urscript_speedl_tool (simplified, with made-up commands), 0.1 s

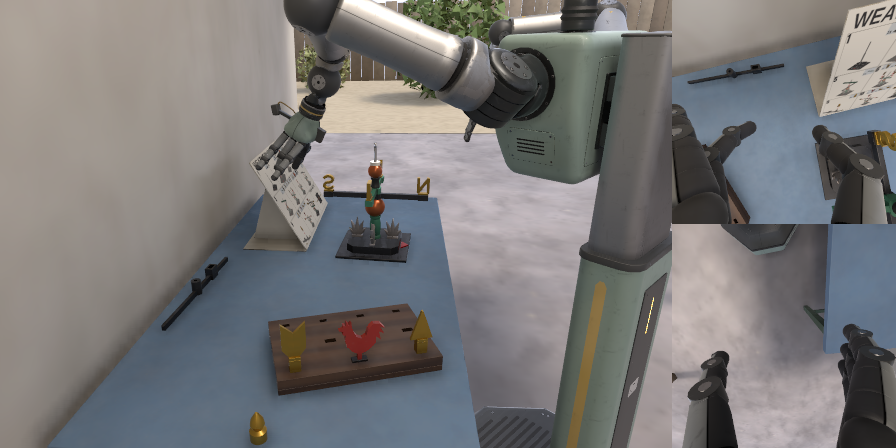R 488 336 1610, 0 100 0, -99 0 16, 126, tips 0 -75 145, 23 74 147, 0 74 147, -23 74 147. L -127 322 1223, -42 90 15, 43 5 90, 65, tips 0 43 145, 23 -103 129, 0 -40 146, -23 -103 129. Base. Camera 609, -1 36 93, 100 2 0

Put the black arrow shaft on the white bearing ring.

right: speedl(in_tool([0.000, 0.000, 0.000, 0.00, 0.00, 0.00]), a=5)
right: rq_move(0)
right: set_thumb([0.000, 0.000, 0.000])
right: set_index([0.000, 0.000, 0.000])
right: set_middle([0.000, 0.000, 0.000])
right: set_ring([0.000, 0.000, 0.000])
left: speedl(in_tool([0.026, -0.137, 0.148, 0.10, 0.11, -0.17]), a=5)
left: rq_move(140)
left: set_thumb([0.000, -0.034, -0.003])
left: set_index([0.000, 0.010, 0.009])
left: set_middle([0.000, 0.055, -0.005])
left: set_ring([0.000, 0.010, 0.015])
set_base([0.000, 0.000, 0.00])
